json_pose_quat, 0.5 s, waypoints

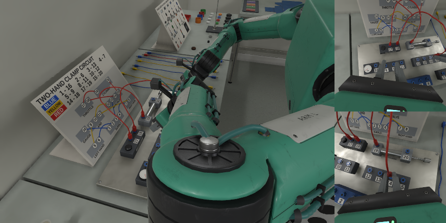R 520 -93 94, 53 26 -81, 44 -90 0, 12. L 509 174 191, 57 -19 -80, -32 -95 0, 26. Base. Camera 324 660 684, 23 -73 -65, -96 -29 -1
{"right": {"position": [0.520, -0.093, 0.094], "rotation": [0.069, -0.926, -0.213, -0.304], "gripper": 0.012}, "left": {"position": [0.509, 0.174, 0.191], "rotation": [0.052, 0.936, -0.154, 0.311], "gripper": 0.026}, "base": [0.000, 0.000, 0.000]}

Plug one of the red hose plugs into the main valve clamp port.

{"right": {"position": [0.522, -0.094, 0.090], "gripper": 0.000}, "left": {"position": [0.508, 0.181, 0.197], "rotation": [0.053, 0.936, -0.158, 0.310]}}
